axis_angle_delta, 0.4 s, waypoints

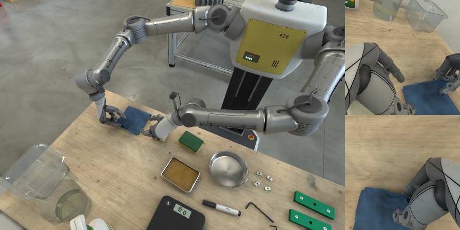R 591 -477 28, -41 64 -65, 80 -9 -59, 3, tips 16 36 134, 17 65 135, 7 47 80, -11 43 71. L 584 -344 74, -21 -77 -60, -97 10 20, 28, tips 14 -20 134, 16 -81 135, 7 -47 80, -11 -44 71. Camera 948 -49 759, -54 -26 -80, -44 90 1

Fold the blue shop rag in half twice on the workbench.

right position: 0.4 0.0 -0.3; gripper: 0.0; thumb: 0.1 0.5 0.0; index: 0.1 -0.8 0.0; middle: 0.0 0.0 0.0; ring: 0.0 0.0 0.0
left position: 0.0 0.0 0.0; gripper: 2.8; thumb: 0.0 0.1 0.0; index: -0.1 0.0 0.0; middle: 0.0 0.0 0.0; ring: 0.0 0.0 0.0
